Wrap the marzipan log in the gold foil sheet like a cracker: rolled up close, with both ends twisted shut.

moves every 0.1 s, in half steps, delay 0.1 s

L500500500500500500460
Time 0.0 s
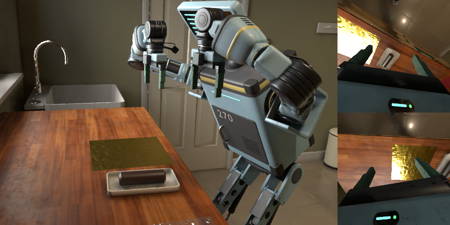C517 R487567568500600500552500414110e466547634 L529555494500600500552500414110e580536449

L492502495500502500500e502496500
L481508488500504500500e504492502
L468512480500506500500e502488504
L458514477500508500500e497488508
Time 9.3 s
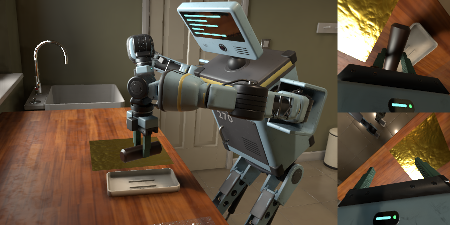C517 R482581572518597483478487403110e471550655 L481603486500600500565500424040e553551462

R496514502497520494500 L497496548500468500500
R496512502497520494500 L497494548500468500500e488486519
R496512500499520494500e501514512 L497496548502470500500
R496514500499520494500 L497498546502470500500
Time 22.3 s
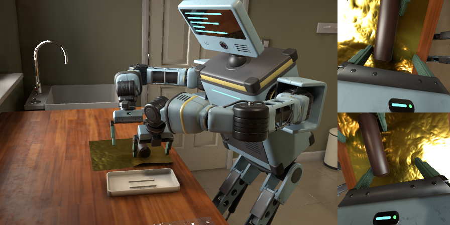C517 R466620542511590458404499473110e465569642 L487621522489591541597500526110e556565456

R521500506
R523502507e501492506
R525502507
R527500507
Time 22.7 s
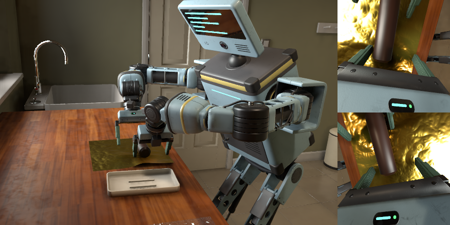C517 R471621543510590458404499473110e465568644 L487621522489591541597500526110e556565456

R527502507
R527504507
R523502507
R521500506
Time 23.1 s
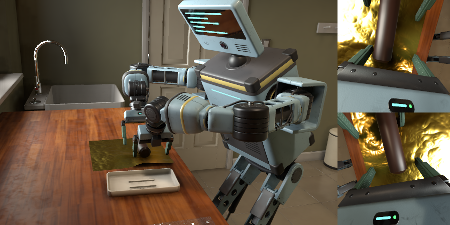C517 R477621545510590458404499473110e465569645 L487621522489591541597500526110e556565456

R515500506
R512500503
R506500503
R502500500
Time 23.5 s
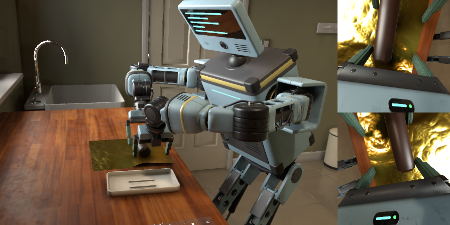C517 R480621546510590458404499473110e465569646 L487621522489591541597500526110e556565456

hold
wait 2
R500502500
R500506500
R500506500
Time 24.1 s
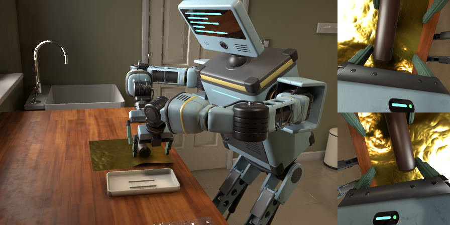C517 R481621546511590458404499473110e465569646 L487621522489591541597500526110e556565456

R500506500
hold
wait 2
R498506500502500500497 L498506498500500500497
R494506499 L494506497
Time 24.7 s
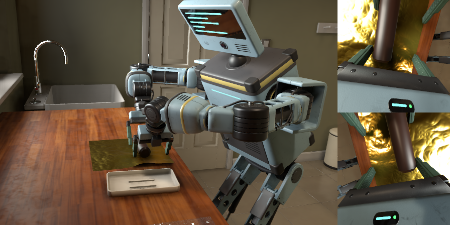C517 R481621546511590458404500473110e465569645 L487621522489591541597500526109e556565456

R490506499 L492506497
R490506499500502500497 L492508497500500500497
R492506499 L492508497
R494506499502500500497 L496508498500500500497
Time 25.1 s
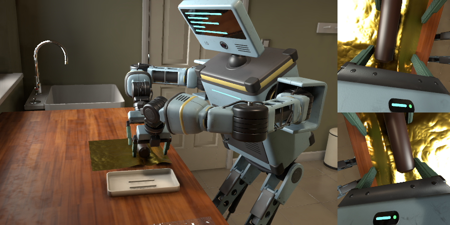C517 R479621545511590458403499474104e465569645 L486621522489590541597500526104e556566457

hold
R498506500500500500497 L498508500500500500497
hold
R498506500500500500497 L500508500498500500497
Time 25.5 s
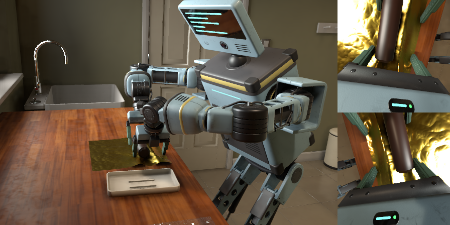C517 R479621545511590458404499474098e465569645 L486621522488590542597500526098e556566457

hold
hold
hold
L500506500
R498506500502500500497 L498506500500500500497
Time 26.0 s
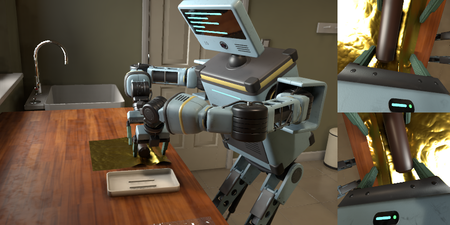C517 R479621545511590458404499474095e465569645 L486621522488590541596500526095e556566457

R494506499502500500496 L494506497500500500496
R492506499502500500497 L492506497500500500497
R490506497 L492508497
R490506497500500500497 L492506497500500500497
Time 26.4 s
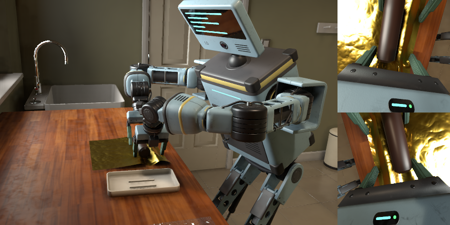C517 R478621545511590459404499474089e465569645 L485621521489590541596500526089e555566458

R490506497 L490506497
R492506499500500500497 L492506497500500500497
hold
R498506500502500500497 L498506500498500500497
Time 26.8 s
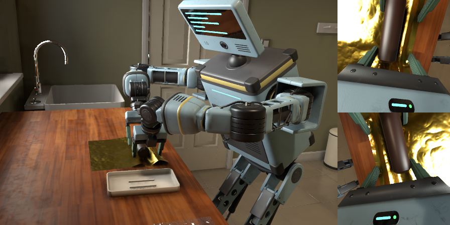C517 R477621545511590458404499474083e465569645 L483621521489590542597500526083e555566458

hold
R498506500500500500497 L498506500500500500497
hold
hold
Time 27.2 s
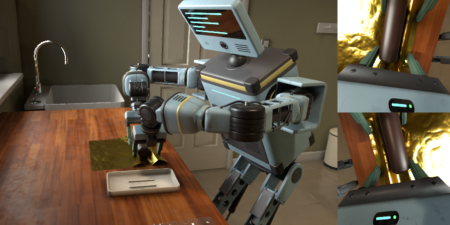C517 R477621545511590458404499474077e465569645 L483621521489590541597500526078e554566458

hold
hold
hold
R498506500502500500497 L498506500500500500497
R494506499502500500508 L496506498500500500508
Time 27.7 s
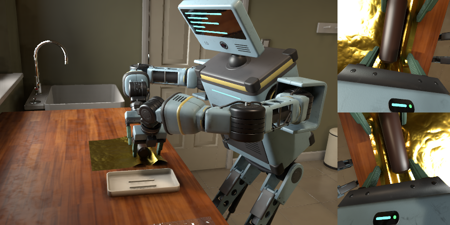C517 R476621545511590458404499474077e465569645 L483621521489590541596500526077e554566458

R492506497 L494506497
R492506497500500500497 L492508497498500500497
R490506497 L490506497
R490506497500500500497 L490506497500500500497
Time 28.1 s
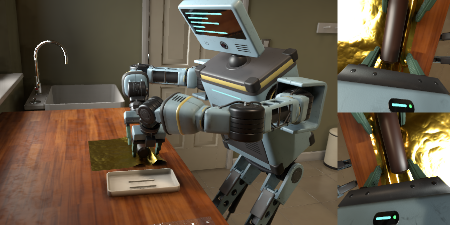C517 R475621544511590458404499474072e465569644 L482621521489590541597500526072e554566459

R492506499 L492506497500500500500
R496506500500500500497 L496506498500500500497
hold
R498506500502500500497 L498506500498500500497
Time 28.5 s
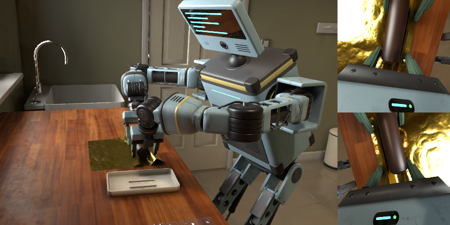C517 R474621544511590458404499474067e465570644 L481621520489590542596500526067e553567459

hold
R498506500500500500497 L500506498500500500497
hold
hold
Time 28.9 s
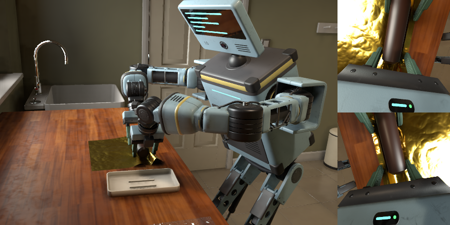C517 R474621544511590458404499474061e465570644 L481621520488590542596500526061e553567459

hold
R500506500
R498504500502500500497 L498506498498500500497
R498504500502500500496 L498506498498500500508
R496504498500500500497 L496504498500500500497
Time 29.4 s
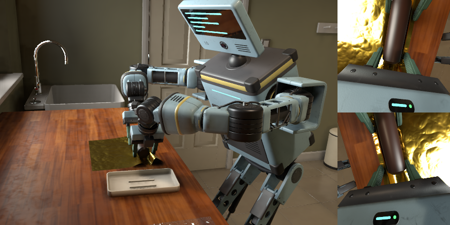C517 R474621544511590459404499474057e465569644 L481621520489590541596500526059e553567459

R496502498 L494504497
R496502500500500500497 L496504498500500500497
R494502499 L496502498
R494502497500500500497 L496502498498500500497
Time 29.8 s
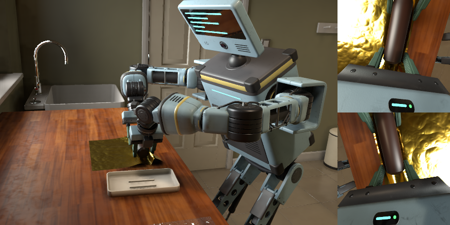C517 R473621544511590458404499474052e465570644 L480621520489590542597500526053e553567460

L494504497
R498502500500500500497 L496504500500500500497
hold
R498504500502500500497 L500504500500500500497
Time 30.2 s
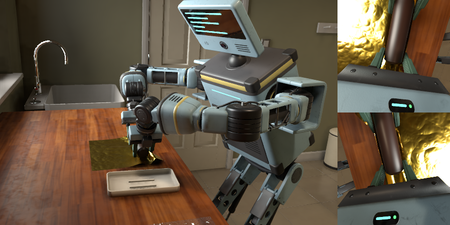C517 R473621544511590458403499474046e465570644 L480621520489590541597500526047e552567460

hold
R500502500500500500497 L498504500500500500497
hold
hold
hold
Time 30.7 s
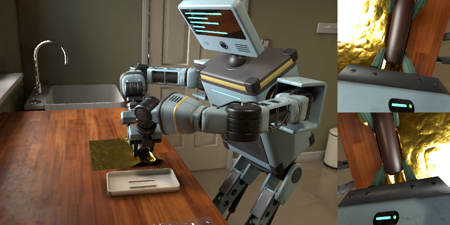C517 R473621544511590458403499474044e465570644 L480621520489590541597500526044e552567460

L498500500
hold
R500500500 L498498500
hold
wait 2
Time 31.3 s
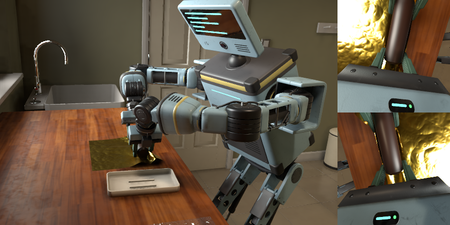C517 R473621544511590458403499474044e465570644 L479621520489590541597500526044e552567460

R500498500500500504514 L500496500500500502514
R500496498499500506500 L500494500497500506500
R498494498499500508500 L500494502497500510500
R500492498497500510500 L502496502497500510500
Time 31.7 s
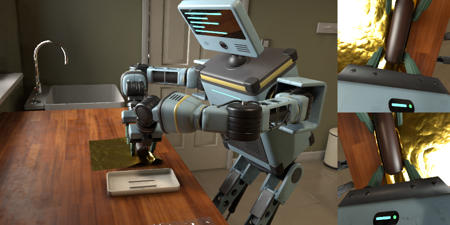C517 R473620543507590458404495474058e465569644 L479620520485590540597504526058e553566459

R500492498497500512500 L500494500497500510500
R500492498497500514500 L500492502497500514500
R500494498496500518500 L502494502496500518500
R498494498496500522500 L500496500494500521500
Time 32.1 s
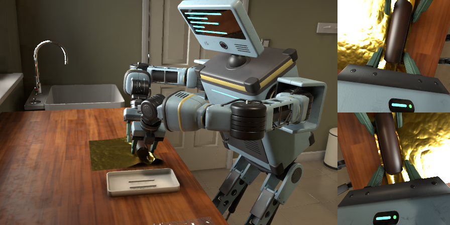C517 R473619543497589455405484474058e465568644 L479619520476589537596515525058e556564457

R498494498493500525500 L500496498493500525500
R498494500493500529500 L500496498493500529500
R498494500493500529500 L500496500493500529500
R500494498493500527500 L498496502493500527500
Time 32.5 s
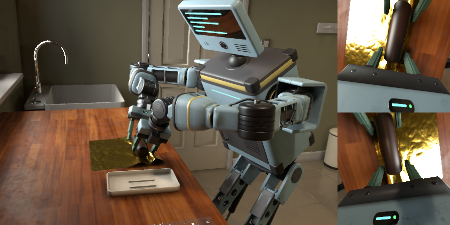C517 R472617543479584451410463476058e465567645 L479618520457584533590536524058e561563453

R500496500493500523500 L498496500493500523500
R500496500494500521500e500498498 L500496500494500521500
R502498500494500517500 L502498500496500518500
R502498500497500514500 L502498500497500514500
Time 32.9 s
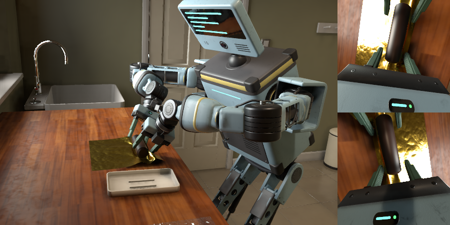C517 R472616543466577447418448478058e465568645 L479617520444578529583552522058e564563451

R500500502499500508500
R500500500
R500502500 L500502500500500500500
hold
R500502500500500500497 L500502500500500500497
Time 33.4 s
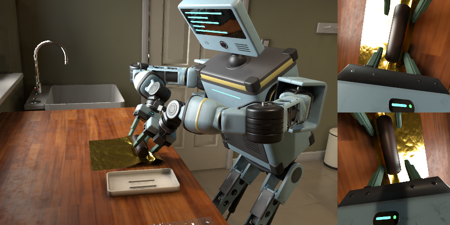C517 R472616543463576446420445478058e465568644 L479616520442576528581554522058e564564450

R502500502
R502500502500500500497 L500500500500500502497
R502500502 L498498502500500502497
R502502502500500498497
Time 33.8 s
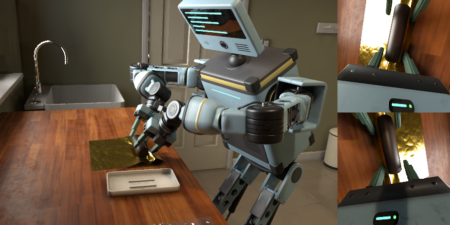C517 R473616543463576446420445478052e465568645 L479617520441576528581555522052e564564450

L500498500500500500497
R500500500500500500497
L500500500500500500497
R500500500500500500497
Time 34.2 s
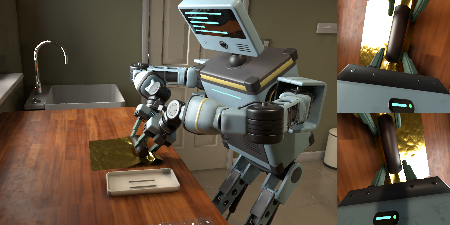C517 R473616543463576446419445478046e465568645 L479616520441576528581555522046e564564450

R500500500501500494500 L498500500503500494497e496488504
R500500500503500488497 L498500500503500488500
R500500500504500482500 L498500500504500482497
R500500500506500479500 L500500498506500479500
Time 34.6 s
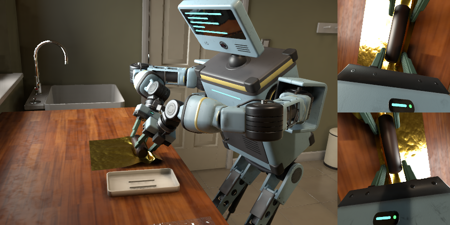C517 R473616543468579447416450477044e465568645 L479616521446578530584550522044e563562452

R500500500507500477500 L500500500507500477500
R500500498507500475500 L500500500507500475500
R500502500507500471500e500488496 L500500502507500471500
R500502500509500469500 L498500502507500469500
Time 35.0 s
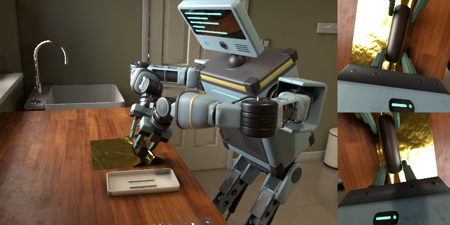C517 R473616543483586451408468476044e465566645 L479616520461586534592532524044e559561454

R500500500510500467500 L498500500509500469500
R502500498510500467500 L500498500510500467500
R502500498510500465500 L500500500508500467500
R500500500508500465500 L500500502510500467500
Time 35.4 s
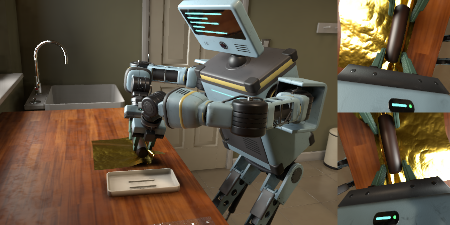C517 R473616543505591458404494474044e465566643 L479616520484590540597506525044e553563460

R500500500508500465500 L500500502510500465500
R500502500510500465500 L500500500510500467500
R500500498508498467500 L498500500510500467500
R502500498507500469500 L498500500507500469500
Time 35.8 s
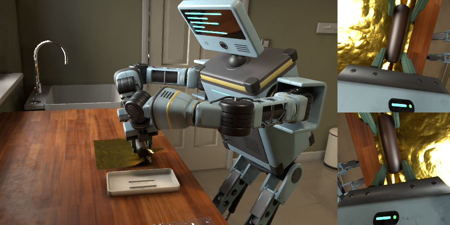C517 R473616543530589464406521475044e464570639 L479616520507588546595479525044e545566468

R502500500507500471500 L500500500507500471500
R502502500507500473500 L500500500507498473500
R500502500507500477500 L500500500507498477500
R502500500506500479500 L500500500506500481500
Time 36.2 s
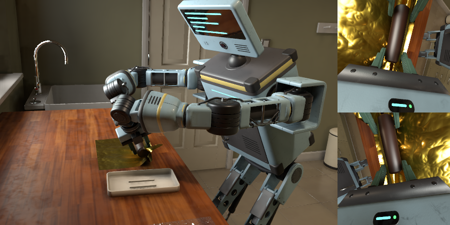C517 R473616543548582469413543477044e464573635 L479616520526582551587457523044e539569478

R500500500504500482500 L500500500504500482500
R500498500503500486500 L500500502501500486500
L500500502501500492500
R500500500500500498500 L500500500
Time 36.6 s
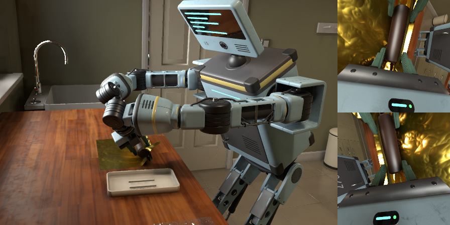C517 R473616543558576472419554478044e464574633 L479616521536576554582446521044e536571485

hold
hold
R500498500
hold
L500500500
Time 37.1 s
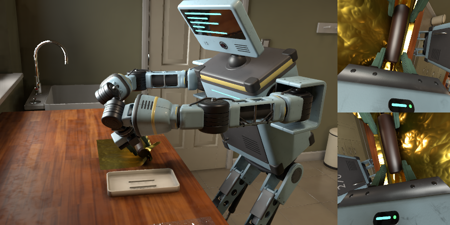C517 R473616543558576472419554478044e464574633 L479616521536576554581446521044e536571485

hold
hold
hold
hold
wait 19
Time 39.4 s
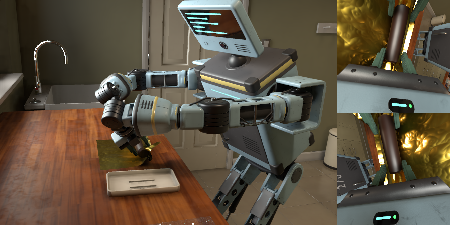C517 R473616543558576472419554478044e464574633 L479616521536576554581446521044e536571485

hold
hold
hold
hold
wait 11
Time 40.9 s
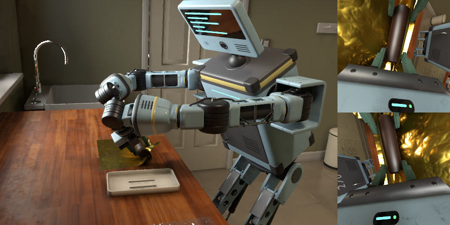C517 R473616543558576472419554478044e464574633 L479616521536576554581446521044e536571485

hold
R500500500500500500523 L500500500500500500523
R504498500500500502500e500490504 L502496500500500502500
R506496503500500504500 L504494500499500506500
R506494503497500506500 L506492501499500508500
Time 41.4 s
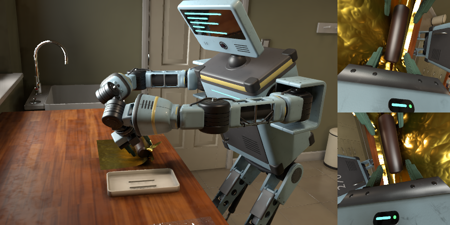C517 R474616544557577472418553478067e464573634 L480615521535577554583448521067e537570483

R506492501497500510500 L504492500497498510500
R506496501496500518500 L506496503494500515500
R506500503493500523500 L506500503493500523500e529478453
R504502502491500529500 L506502503493500529500
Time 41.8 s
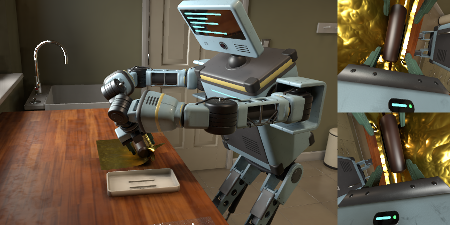C517 R475615544547582469412541476067e464571637 L481614521525583551588459523067e541567474

R504502500490500533500 L504502500492500533500
R504504500492500533500 L502504500492500533500
R502504500492500533500 L502502498490500533500
R502502500490500533500 L502502498490500533500
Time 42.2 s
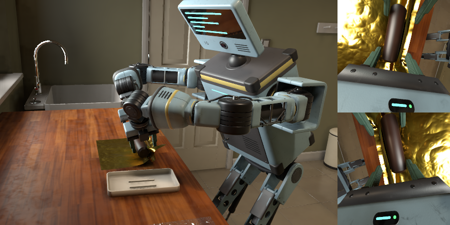C517 R476616544525589463405516475067e465567642 L482615521503589545596484525067e549563464

R502502500491500531500 L504502500493500531500
R502502500493500527500 L504504500493500527500
R502502502493500523500 L502504498493500523500
R500502500494500519500 L498506498496500520500
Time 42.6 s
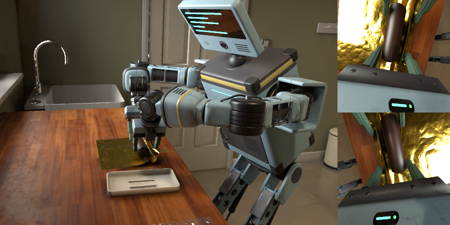C517 R476616544506590457404494474067e465566645 L482616521483590539596507525067e555562458

R500504500496500516500 L498506500496500516500
R500502500499500510500
L500500500500500502500
hold
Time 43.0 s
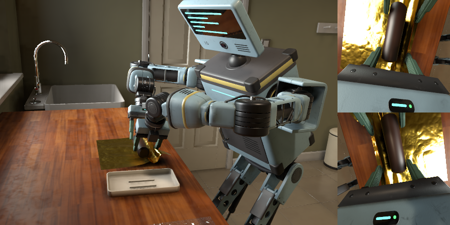C517 R476616544498590456404486474067e465566645 L482617521477590538596514525067e557562456

hold
hold
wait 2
R498502500497500506497 L498500500497500508497
R496502500497500514500e502492502 L496500500497500514500
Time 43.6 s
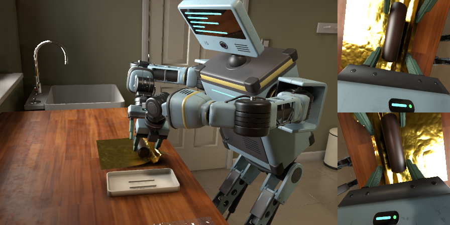C517 R476616544497589455405484474064e465566645 L482617521475589537595517525064e557562456

R496500500494500519497 L496500498496500520497
R494498497493500523500 L494500497493500523500
R494504499493500525497 L494502497493498525497
R494500499493500529500 L492496499493500529500
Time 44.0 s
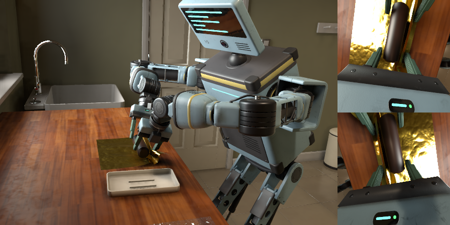C517 R475617544482585451409467475058e466565646 L480617521460585533591534525058e561560453

R494498499493500527500 L494498499493500527500
R494496499493500525500 L496498498493500525500e513496489
R494498499494500521500e498500496 L496500500494500521500
R496498500496500516500 L498500502494500515500
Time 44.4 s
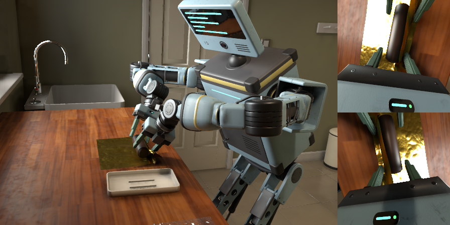C517 R474616544466578447417449478058e465567645 L480616520444577529583552522058e564560451

R496496498497500508503 L498500500497500508503
R498502500500500502503 L498502500500500502503
R500502500500500500497 L500502500500500500497
hold
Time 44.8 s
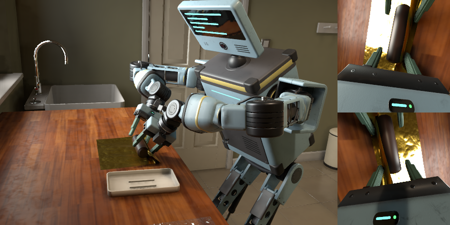C517 R473616543463576446419445478058e465566645 L479616521441576528581555521057e564560451

hold
hold
hold
R500500500500500500497 L500502500500500500497
hold
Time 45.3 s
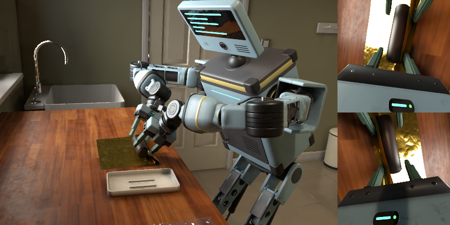C517 R473616543464576446419446478055e465566645 L479616521441576528581555521053e564561451

R500500500500500500497 L500500500500500500497
hold
R500500500500500500497 L500500500500500500497
hold
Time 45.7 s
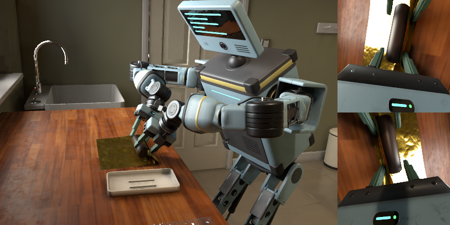C517 R473616543464576446419446478049e465566645 L479617521441576528581555521048e564561451

R500500500500500500497 L500500500500500500497
hold
R500500500500500500497 L500500500500500500497
hold
